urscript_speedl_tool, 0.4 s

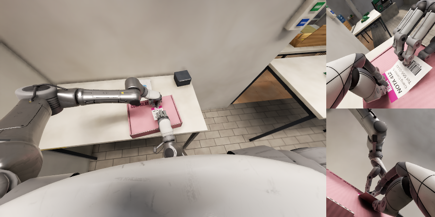R -23 612 310, -20 54 81, -13 -84 53, 22, tips 15 29 134, 25 67 136, 7 68 135, -11 67 131. L -48 633 404, 1 100 0, -97 1 -25, 0, tips 17 -43 133, 25 -54 135, 6 -53 134, -11 -56 131. Base. Camera 723, 0 86 51, 100 0 0

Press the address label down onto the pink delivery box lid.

speedl(in_tool([0.001, -0.006, -0.021, 0.00, 0.00, 0.00]), a=5) # right
rq_move(196) # right
set_thumb([0.001, 0.003, 0.001]) # right
set_index([0.000, 0.004, 0.000]) # right
set_middle([0.000, 0.003, 0.000]) # right
set_ring([0.000, 0.004, 0.000]) # right
speedl(in_tool([0.000, 0.000, -0.001, 0.00, 0.00, 0.00]), a=5) # left
rq_move(255) # left
set_thumb([0.000, 0.000, 0.000]) # left
set_index([0.000, 0.000, 0.000]) # left
set_middle([0.000, 0.000, 0.000]) # left
set_ring([0.000, 0.000, 0.000]) # left
set_base([0.000, 0.000, 0.000])
